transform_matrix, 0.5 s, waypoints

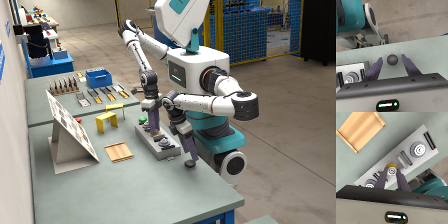R 279 8 920, 0 0 -100, -72 -69 0, 32. L 221 290 911, -26 -1 -97, -2 100 0, 70. Base. Camera 715 1454 1606, -31 -88 -37, -93 36 -8
right matrix: 0.695 -0.719 -0.002 0.279 -0.719 -0.695 0.004 0.008 -0.004 -0.001 -1.000 0.920; gripper: 0.032
left matrix: -0.966 -0.017 -0.258 0.221 -0.016 1.000 -0.006 0.290 0.258 -0.002 -0.966 0.911; gripper: 0.070
base: 0.000 0.000 0.000

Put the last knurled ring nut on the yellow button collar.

right matrix: 0.471 -0.882 0.002 0.280 -0.882 -0.471 -0.002 0.007 0.002 -0.001 -1.000 0.918; gripper: 0.047
left matrix: -0.966 -0.017 -0.258 0.221 -0.016 1.000 -0.006 0.289 0.258 -0.002 -0.966 0.911
